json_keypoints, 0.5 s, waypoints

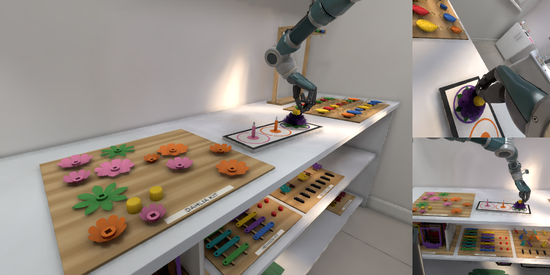R 263 -698 76, 0 1 -100, -94 -33 0, 0, tips 17 48 123, 24 54 126, 6 51 123, -10 41 65, -21 39 59. Base. Camera 100 158 261, 54 -77 -35, -82 -57 -2
{"arm": {"points": [262.5, -698.9, 196.2, 272.1, -694.7, 76.3, 253.2, -701.3, 76.2], "thumb": [16.6, 47.5, 122.9], "index": [23.9, 54.5, 125.8], "middle": [6.1, 51.3, 123.5], "ring": [-10.2, 40.5, 64.8], "little": [-21.1, 39.0, 58.8]}, "base": [0.0, 0.0, 0.000]}

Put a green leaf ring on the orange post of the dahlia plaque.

{"arm": {"points": [262.1, -698.8, 222.4, 271.7, -694.8, 102.5, 252.8, -701.3, 102.4], "thumb": [18.5, 72.3, 109.5], "index": [20.0, 38.8, 118.5], "middle": [5.1, 40.2, 118.1], "ring": [-10.1, 40.4, 58.6], "little": [-20.6, 39.7, 53.4]}}
